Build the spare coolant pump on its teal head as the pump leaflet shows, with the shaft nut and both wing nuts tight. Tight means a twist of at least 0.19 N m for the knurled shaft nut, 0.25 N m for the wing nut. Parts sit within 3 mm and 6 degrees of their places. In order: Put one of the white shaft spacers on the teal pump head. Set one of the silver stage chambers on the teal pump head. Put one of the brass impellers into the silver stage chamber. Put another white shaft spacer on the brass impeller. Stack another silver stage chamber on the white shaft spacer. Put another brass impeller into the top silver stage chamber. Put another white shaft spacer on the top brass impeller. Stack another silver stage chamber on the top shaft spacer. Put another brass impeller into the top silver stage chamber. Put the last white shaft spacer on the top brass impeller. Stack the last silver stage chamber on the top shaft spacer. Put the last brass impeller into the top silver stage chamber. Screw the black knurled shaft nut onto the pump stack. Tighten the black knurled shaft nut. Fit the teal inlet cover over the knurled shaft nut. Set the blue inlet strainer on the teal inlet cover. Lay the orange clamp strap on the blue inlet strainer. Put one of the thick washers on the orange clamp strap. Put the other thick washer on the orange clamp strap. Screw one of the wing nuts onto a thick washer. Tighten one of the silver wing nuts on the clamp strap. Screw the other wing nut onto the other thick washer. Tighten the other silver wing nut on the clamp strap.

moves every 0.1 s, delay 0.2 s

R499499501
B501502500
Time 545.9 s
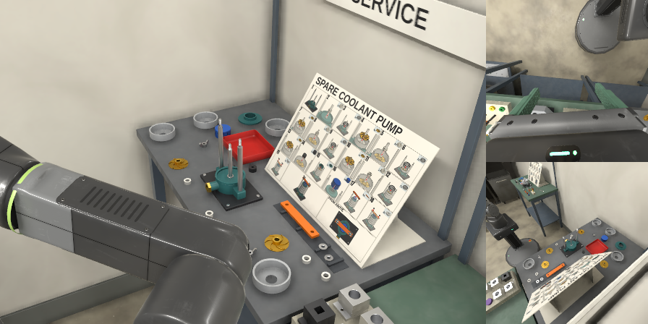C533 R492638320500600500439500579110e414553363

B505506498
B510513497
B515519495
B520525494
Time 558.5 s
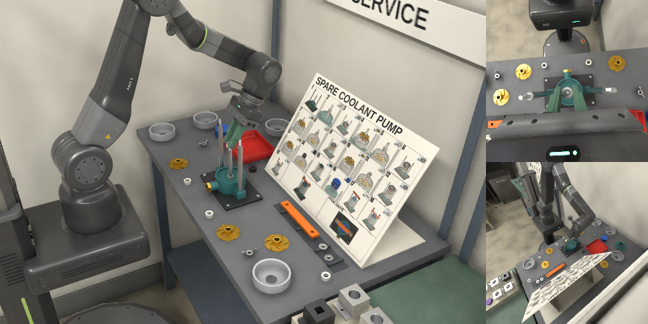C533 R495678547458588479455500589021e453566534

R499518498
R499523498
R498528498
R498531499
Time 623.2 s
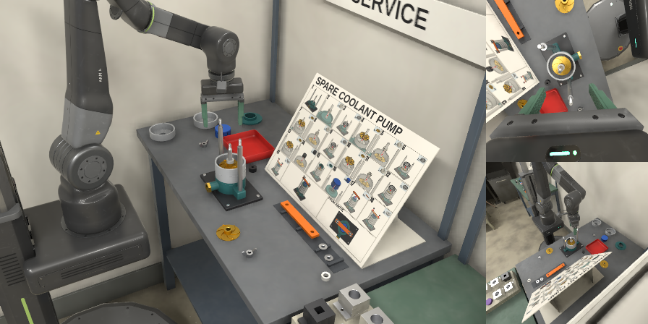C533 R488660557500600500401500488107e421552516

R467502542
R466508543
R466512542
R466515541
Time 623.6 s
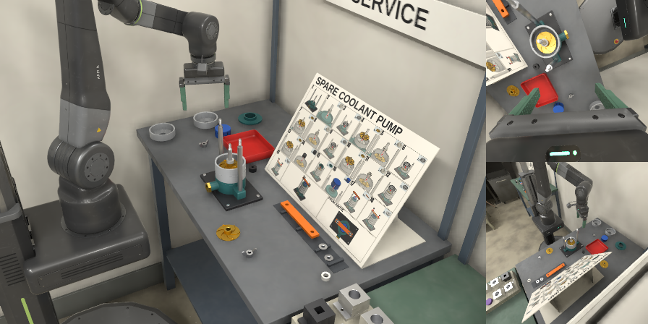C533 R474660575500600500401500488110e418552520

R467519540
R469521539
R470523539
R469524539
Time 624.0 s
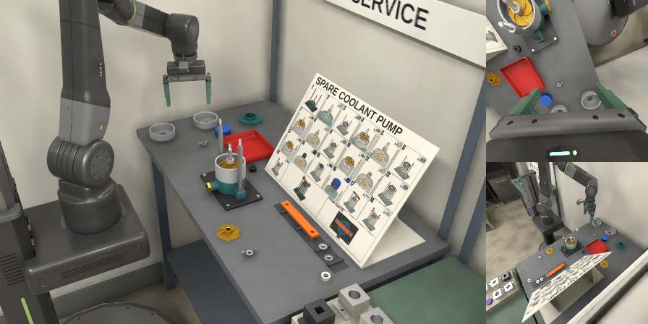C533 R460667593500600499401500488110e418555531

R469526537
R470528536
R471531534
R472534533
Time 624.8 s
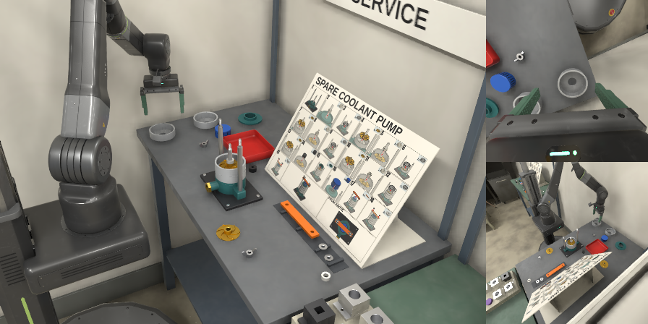C533 R436693623500600499401500488110e413569562

R497518503
R499510501
R499505500
hold
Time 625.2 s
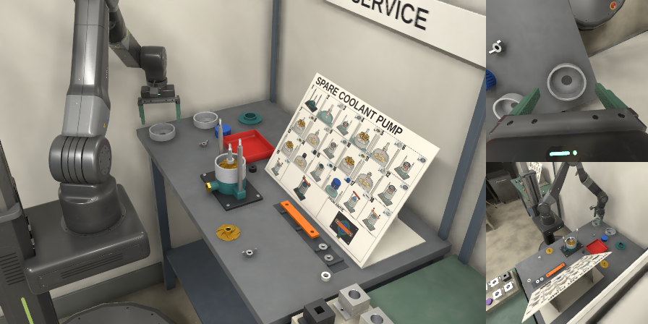C533 R434702626500600500401500488110e412574569

R500501499
hold
hold
hold
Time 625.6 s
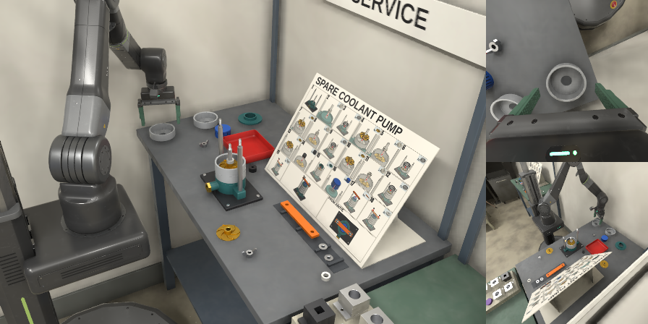C533 R434703626500600500401500488110e412574569

hold
hold
R500499498
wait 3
R501506499
R501513498
R501516498
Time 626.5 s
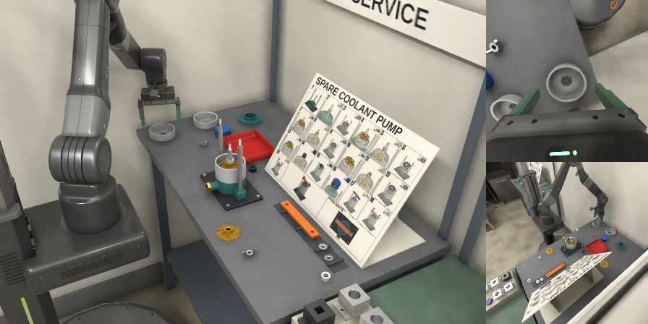C533 R434703626500600500401500488110e413575570

R500514499
R500511499
R500507498
hold
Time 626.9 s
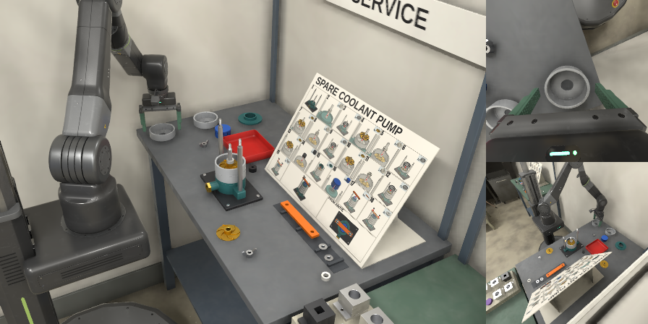C533 R434710626500600500401500488110e413578574

hold
hold
R500499499500501500460
R500499499500501500460
R500499500500500500460
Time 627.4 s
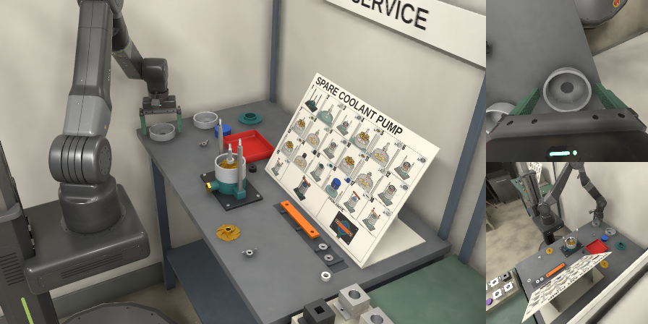C533 R434711626500600500401500488110e413578574

hold
hold
R500500498500500500460
R500500498500500500490
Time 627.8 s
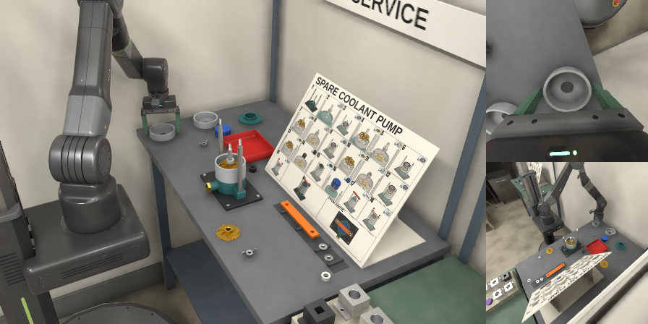C533 R434711626500600500401500488087e413579574

R500500499500500500490
R500496498500500500490
R501489497
R506480490
R514473478
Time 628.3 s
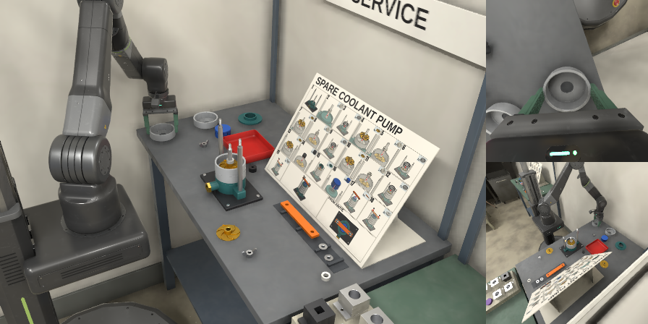C533 R435710626500600500401500488086e413577573

R518470467
R519471461
R517473456
R516475453
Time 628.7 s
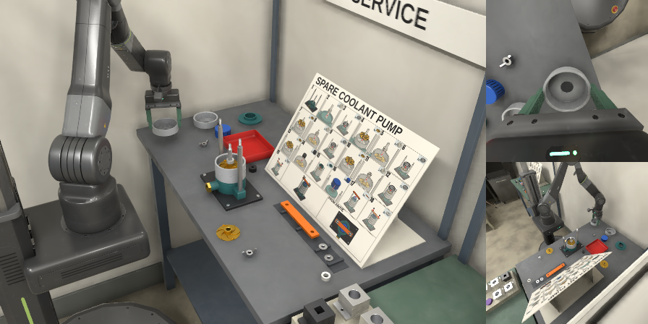C533 R440699615500600500401500488086e416568559

R514477451
R512479450
R511480449
R511480449
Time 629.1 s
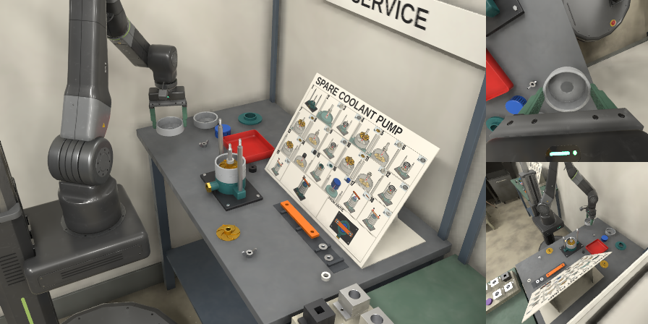C533 R447689595500600500401500488086e417558541

R511480449
R513482449
R516483450
R519482452
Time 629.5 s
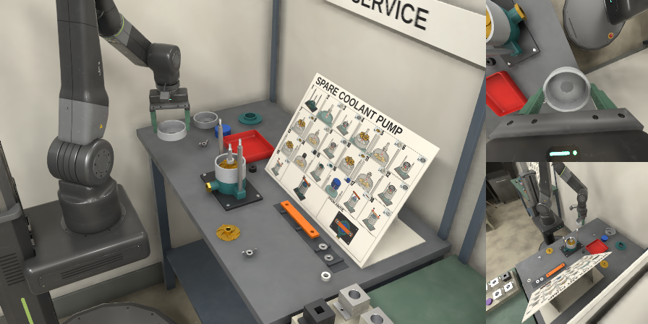C533 R452680573500600500401500488086e414552521

R524482455
R530483459
R538486467
R547488478
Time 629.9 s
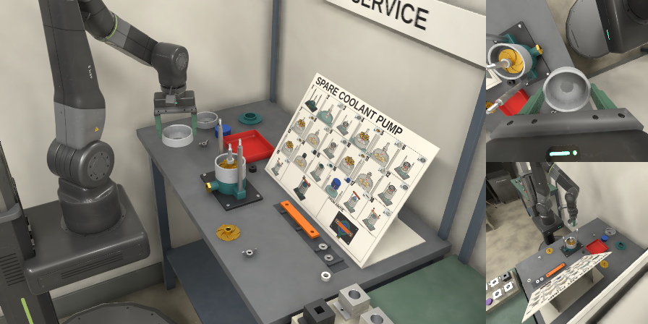C533 R461673553500600501401500488086e411550508

R553491489
R554495499
R550503505
R542514509
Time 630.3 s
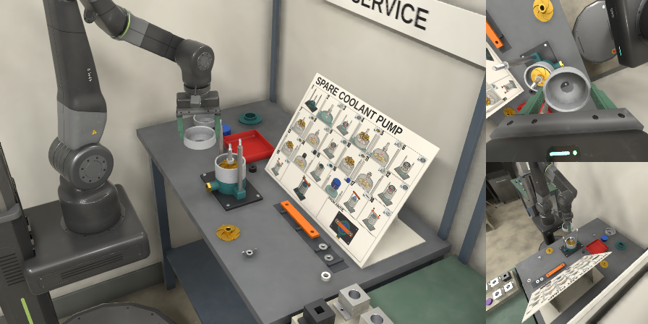C533 R481668545499600500401499488086e419552513

R528522509
R513526505
R503522501
R499514499
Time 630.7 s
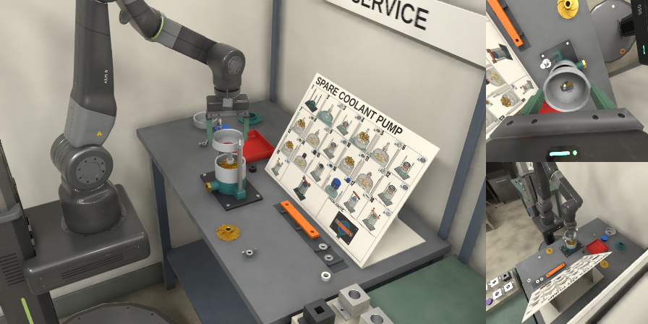C533 R496675548499600500401499488086e433556522

R499507499
R499503499
hold
R499500500
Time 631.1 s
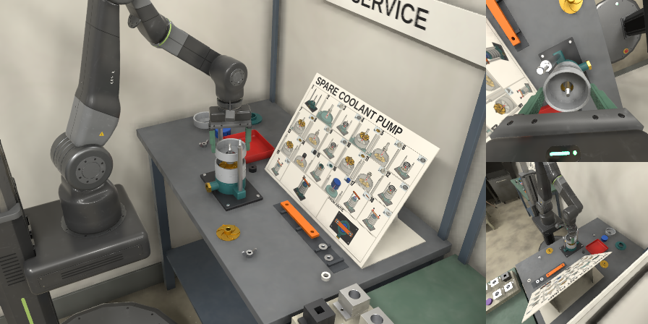C533 R496681548500600500401500488086e436557523

hold
hold
hold
hold
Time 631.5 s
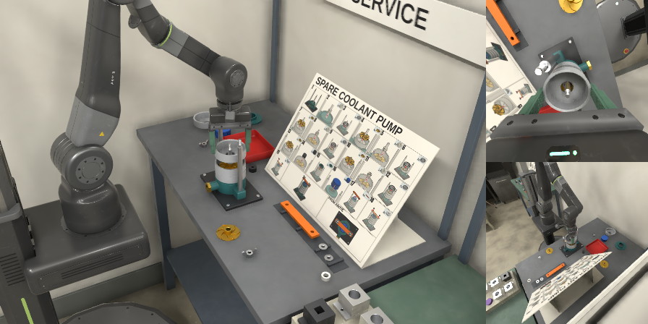C533 R496682548500600500401500488086e436557524

R500503500
R499507500
R499510500
R499510499
R499509499
R499507499
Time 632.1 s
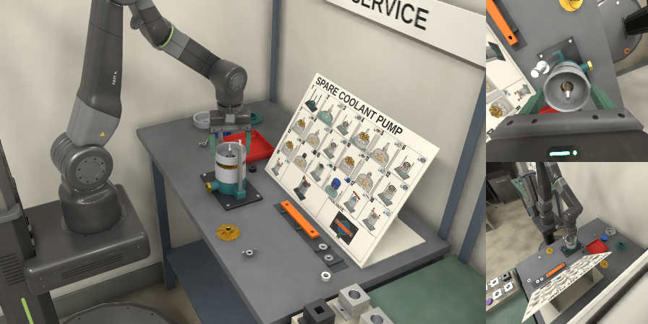C533 R496685548500600500401500488086e439558526

hold
hold
hold
R499501500500500500517
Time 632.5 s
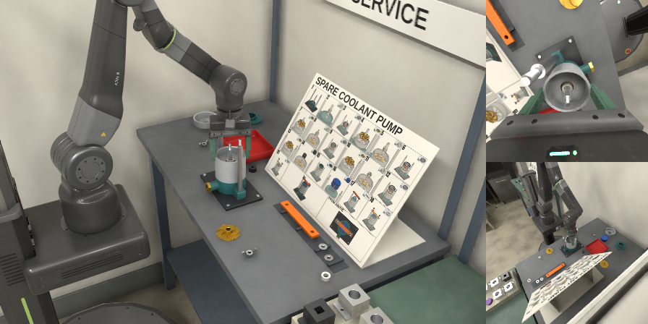C533 R496688548500600500401500488086e440559526

hold
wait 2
R500499499
hold
R500495499
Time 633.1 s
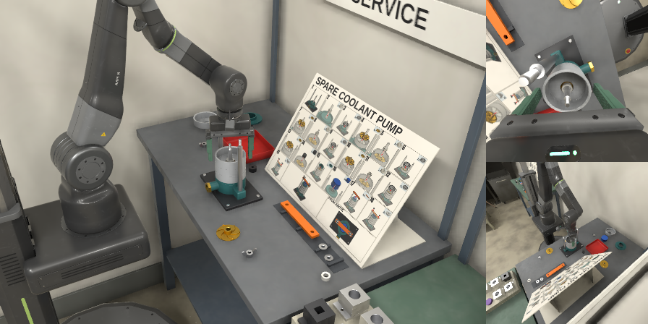C533 R496688548500600500401500488103e440559527

R500487500
R499474499
R498460498
R498456487
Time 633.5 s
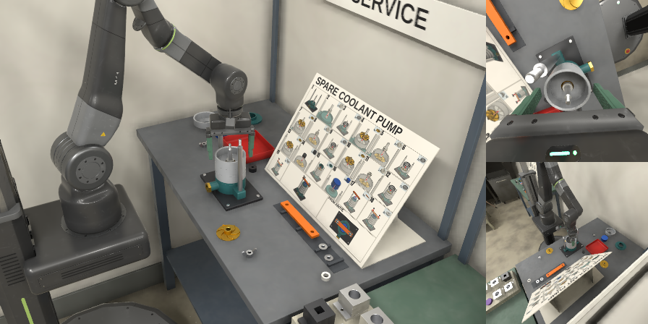C533 R496684548500600500401500488103e436557524

R498464470
R499482456
R499501449
R500516447
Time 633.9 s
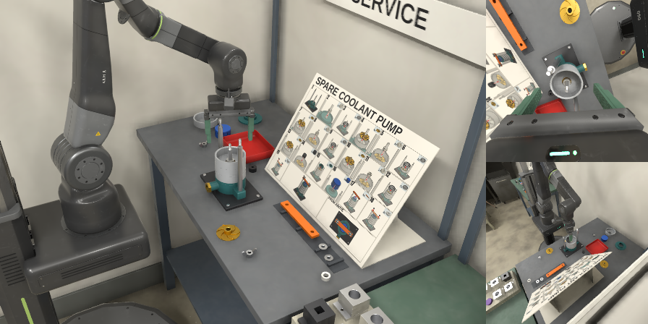C533 R495668539500600500401500488103e426553513

R501525448
R500532451
R499537455
R498541461
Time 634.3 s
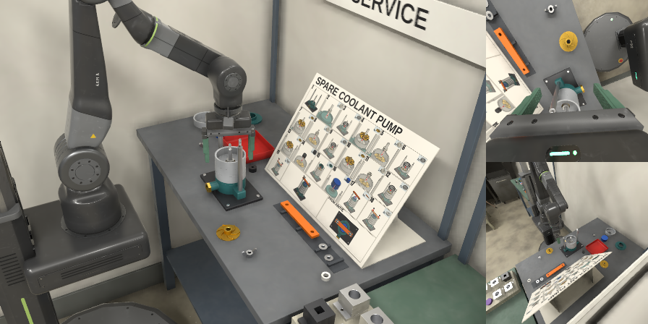C533 R496675517500600500401500488103e430553510

R497546467
R497544475
R498537484
R499526491
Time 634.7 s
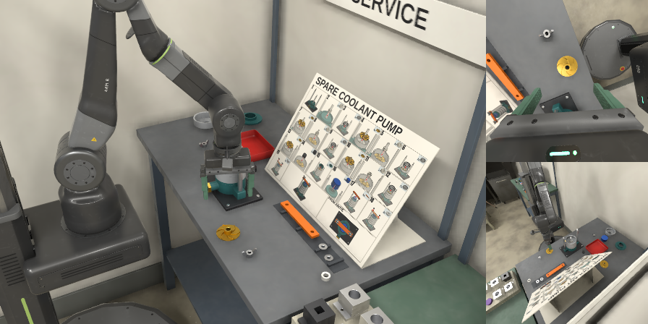C533 R495694501500600500401500489103e447558508

R500516496
R500508499
R500504500
hold
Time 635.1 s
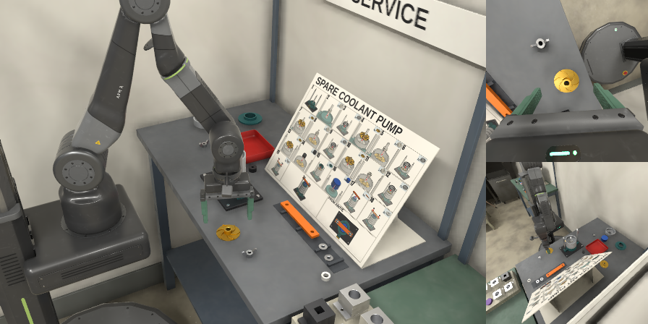C533 R495704498500600500401500488103e455562508

hold
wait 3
R498500501
hold
hold
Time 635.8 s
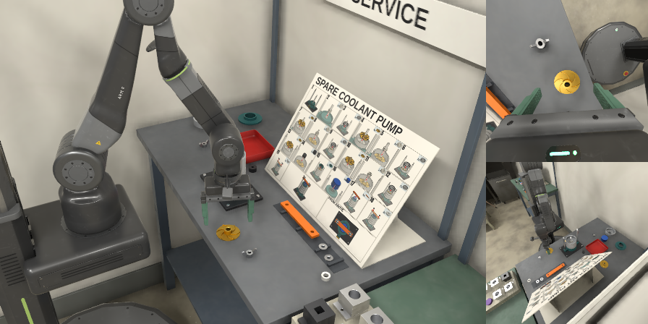C533 R495704498500600500401500488103e456563509

hold
R500506501500500500460
R500513501500500500460
R500517501500500500460
R499515500
